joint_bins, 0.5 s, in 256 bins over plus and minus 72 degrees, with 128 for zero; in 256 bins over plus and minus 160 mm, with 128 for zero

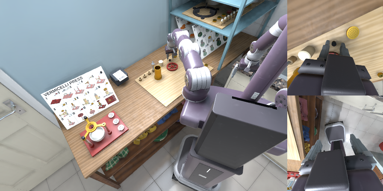R joints -24 19 26 109 0 26 24, 370 -50 180, 0 0 -100, 0 -100 0, 94. L joints 30 78 6 42 0 41 0, 578 495 53, 17 11 -98, 50 -86 -1, 36. Torso joints 772. Base. Camera -473 157 948, 51 34 -79, 42 -90 -12

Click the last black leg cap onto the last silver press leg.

128 128 128 128 128 128 128 255 129 135 127 123 128 126 126 97 128 128 128 128
